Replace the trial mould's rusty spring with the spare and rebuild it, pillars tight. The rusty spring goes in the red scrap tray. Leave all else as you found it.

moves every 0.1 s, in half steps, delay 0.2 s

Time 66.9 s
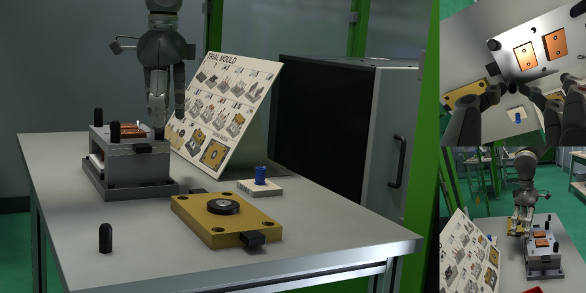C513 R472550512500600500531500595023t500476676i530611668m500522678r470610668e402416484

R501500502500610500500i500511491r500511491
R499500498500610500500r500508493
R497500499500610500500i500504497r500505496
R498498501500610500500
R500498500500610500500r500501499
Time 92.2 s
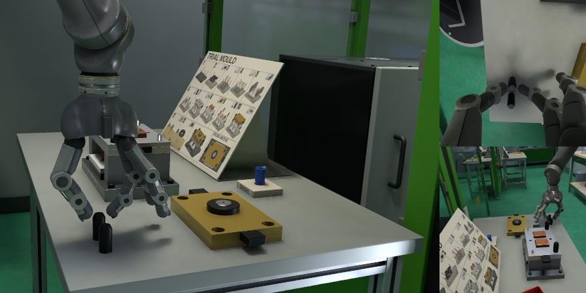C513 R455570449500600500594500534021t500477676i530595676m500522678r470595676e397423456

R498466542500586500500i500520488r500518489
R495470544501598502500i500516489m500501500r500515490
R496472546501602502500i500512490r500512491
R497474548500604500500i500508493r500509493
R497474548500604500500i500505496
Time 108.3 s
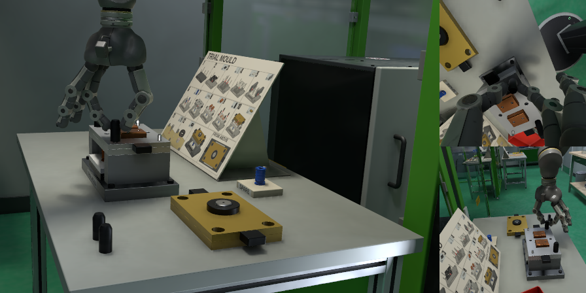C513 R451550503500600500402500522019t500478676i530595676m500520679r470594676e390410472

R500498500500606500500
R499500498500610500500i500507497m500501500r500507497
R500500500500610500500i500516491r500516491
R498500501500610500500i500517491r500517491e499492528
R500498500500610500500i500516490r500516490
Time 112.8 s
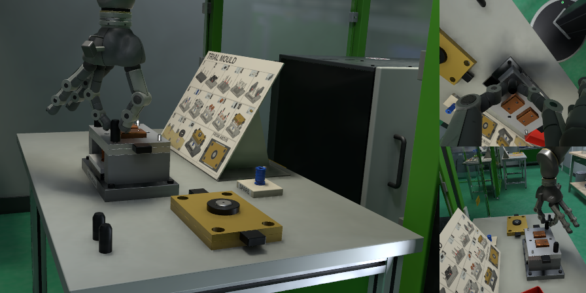C513 R451550503500600500407500536018t500478676i530624657m500519678r470624657e387410529

R500500500500432500500t500519492i500493506m500473487r500493506
R502500499500404500500i500492506r500492506
R500498500500392500500t500518493i500492506m500474488r500492506
R500498500500390500500i500492506r500492506
R500498500500390500500i500492505r500492505
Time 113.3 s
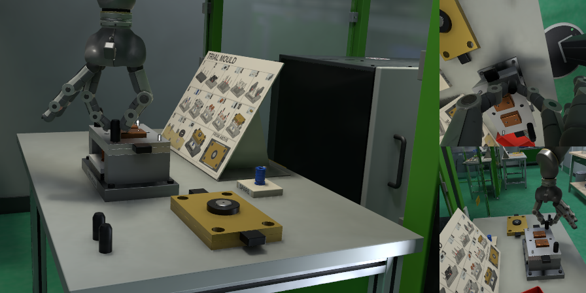C513 R451550503500600500406500466014t500480675i530616664m500517677r470616664e387408522

R500498500500390500500i500492505r500492505
R500498500502390499500i500492505r500492505
R500498500503390501500i500492505r500492505e501492456
R500498500500390500500i500492505r500492505
R500498500500390500500i500492504r500492504
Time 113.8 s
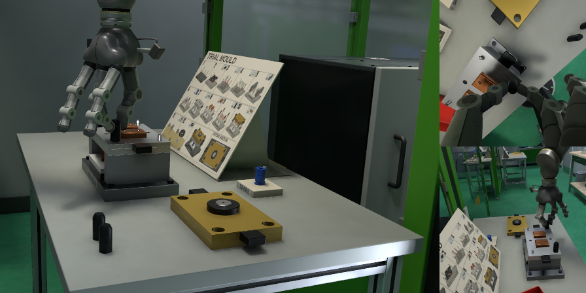C513 R451550503500600500484500401013t500480675i530604672m500517677r470604672e388405511

R500498500500390500500
R500498500500390500500
R500498500501390502500i500498501r500498501
R500498500501390502500
R498498501502390499500
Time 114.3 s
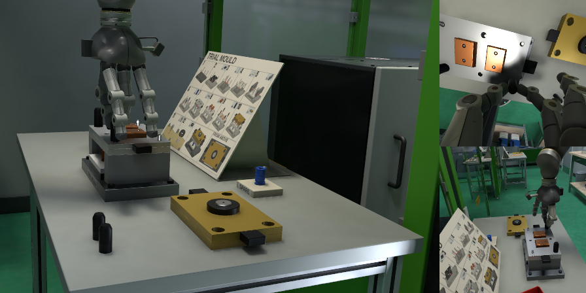C513 R451550503500600499579500439013t500480675i530596676m500517677r470596676e388405503

R498498501502390499500
R498498501501390502500
R498498501498390501500e503502464
R498498501500390500500
R498498501501390502500
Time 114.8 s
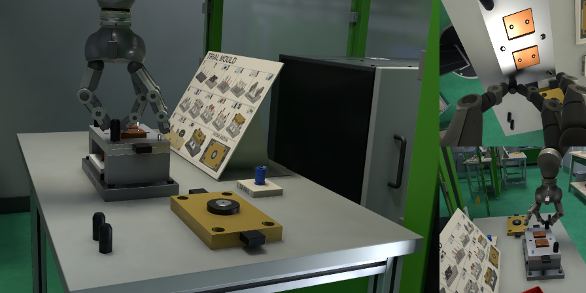C513 R451550503500600500591500541013t500480675i530595676m500517677r470595676e388405494

R498498501501390502500
R498498501500390500500
R498498501500390500500
R498498501500390500500
R500498500500390500500
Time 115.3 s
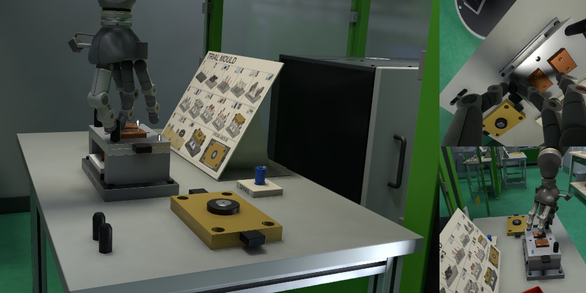C513 R451550503500600500508500600013t500480675i530595676m500517677r470595676e389406485

R500498500500390500500
R500498500500390500500
R500498500500390500500
R500498500500398500500e501512461
R500498500500406500500
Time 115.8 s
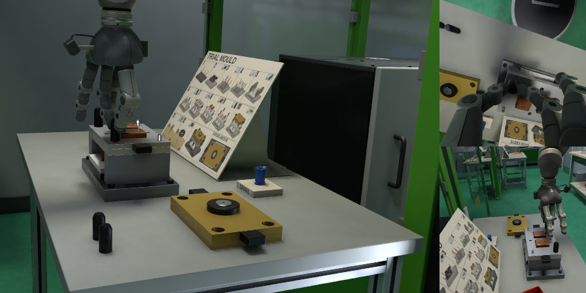C513 R451550503500600500416500555013t500480675i530595676m500517677r470595676e389408476

R500498500500432500500
R500498500500472500500
hold
hold
hold
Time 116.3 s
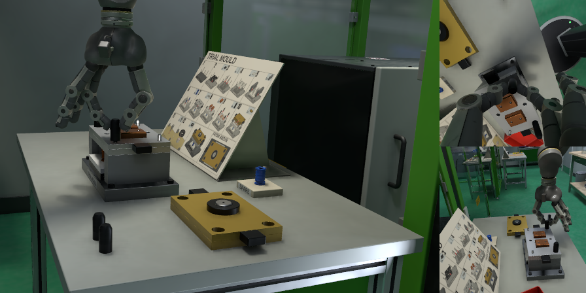C513 R451550503499600500400499508013t500480675i530595676m500517677r470595676e390410471

R500498500499500498500
hold
hold
Rt500512495m500481492
R500496500500504500500t500504499m500494498
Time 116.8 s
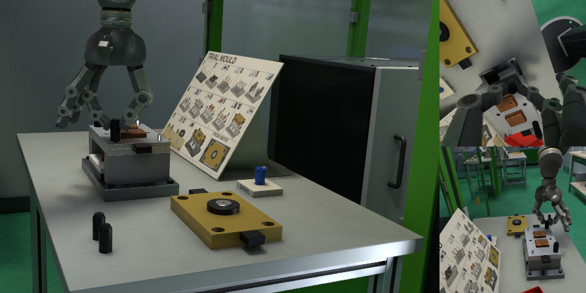C513 R451550503500600499400500509013t500480675i530595676m500517677r470595676e390410471

R500496500500516500500t500499500m500501500
R500498500500534500500t500498500m500502500
R500498500500564500500t500498500m500502500
R499498498500592500500
R500500500500606500500
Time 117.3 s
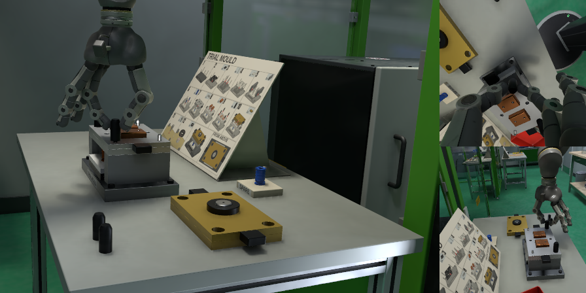C513 R451549503500600500407500537019t500478676i530595676m500520678r470595676e389409474

R500500500500610500500e497492527
R500500500500610500500
R500500500500610500500i500505497r500505497
R500500500500610500500t500499500i500515492m500501500r500515492
R500500500500610500500i500520489r500520489
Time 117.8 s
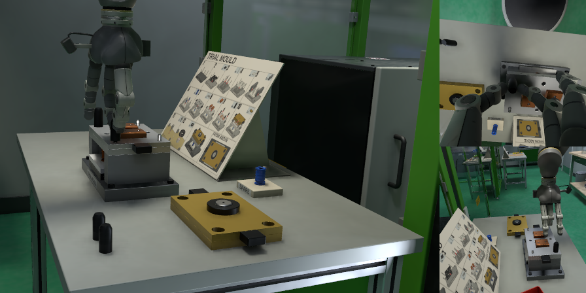C513 R451549503500600500475500597020t500477676i530595676m500520678r470595676e389407482

R498500501500612500500t500499500i500519488r500519488
R498500501500610500500t500499500i500513490m500501500r500513490
R500498500500610500500i500505495r500505495
R499498498500610500500i500509492r500507494
R500500500500610500500r500508493
